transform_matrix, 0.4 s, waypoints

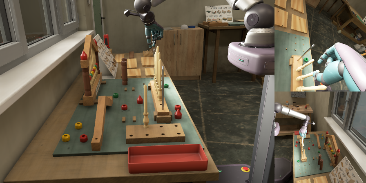R 469 -267 292, -2 -5 -100, -52 -85 5, 13, tips 15 27 125, 16 67 126, 6 44 74, -10 40 66, -21 39 59. Base. Camera 583 987 510, -2 -94 -35, -100 3 -3
matrix: 0.854 -0.520 -0.023 0.469 -0.520 -0.852 -0.049 -0.267 0.006 0.054 -0.999 0.292; gripper: 0.013; thumb: 0.015 0.027 0.125; index: 0.016 0.067 0.126; middle: 0.006 0.044 0.074; ring: -0.010 0.040 0.066; little: -0.021 0.039 0.059
base: 0.000 0.000 0.000

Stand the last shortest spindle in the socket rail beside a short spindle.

matrix: 1.000 -0.018 0.003 0.499 -0.018 -0.999 -0.051 -0.101 0.003 0.051 -0.999 0.291; gripper: 0.015; thumb: 0.015 0.025 0.125; index: 0.015 0.068 0.126
